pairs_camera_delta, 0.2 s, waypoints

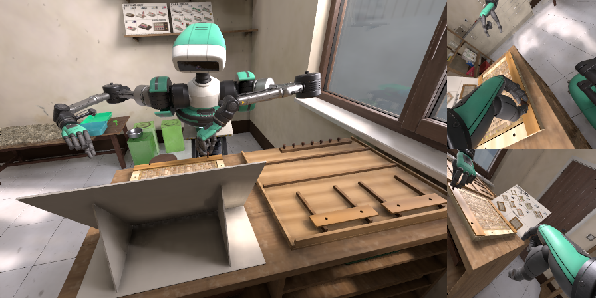R -494 18 749, 39 91 13, 61 -15 -78, 50, tips 15 2 124, 15 91 125, 6 44 74, -9 40 66, -21 40 59. L -67 9 838, 6 87 50, 98 -15 14, 5, tips 15 -37 124, 23 -56 125, 6 -58 125, -10 -43 56, -22 -42 51. Base. Camera 476, -4 -87 -49

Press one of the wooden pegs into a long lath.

R: position x=+0 y=+0 z=+0 grip=-1 thumb thumb_x=+0 thumb_y=+0 thumb_z=+0 index index_x=+0 index_y=+0 index_z=+0 middle middle_x=+0 middle_y=+0 middle_z=+0 ring ring_x=+0 ring_y=+0 ring_z=+0 little little_x=+0 little_y=+0 little_z=+0 | L: position x=+0 y=+4 z=+2 rotation rx=+0.1 ry=+0.0 rz=+0.0 grip=-5 thumb thumb_x=+0 thumb_y=-10 thumb_z=-3 index index_x=-1 index_y=+4 index_z=-1 middle middle_x=+1 middle_y=+6 middle_z=-2 ring ring_x=+0 ring_y=+0 ring_z=+0 little little_x=+1 little_y=+1 little_z=+1 | base forward=+0 left=+0 turn_left=+0.0
